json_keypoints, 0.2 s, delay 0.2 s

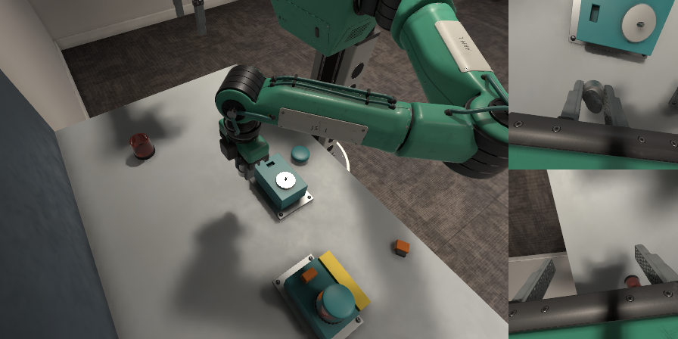R 439 -122 261, 0 0 -100, 0 100 0, 110. L 555 285 126, 0 0 -100, 3 100 0, 27. Camera 751 578 621, -35 -46 -82, -80 60 1
{"right": {"points": [439.4, -121.7, 380.6, 439.2, -186.9, 260.7, 439.2, -56.9, 260.5]}, "left": {"points": [554.8, 285.1, 245.8, 555.9, 308.8, 125.8, 554.5, 262.0, 125.7]}}

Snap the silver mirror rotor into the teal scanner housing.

{"right": {"points": [439.3, -121.8, 380.4, 439.2, -187.0, 260.5, 439.2, -57.0, 260.4]}, "left": {"points": [526.8, 303.8, 247.9, 529.4, 312.8, 127.8, 523.8, 293.6, 127.9]}}
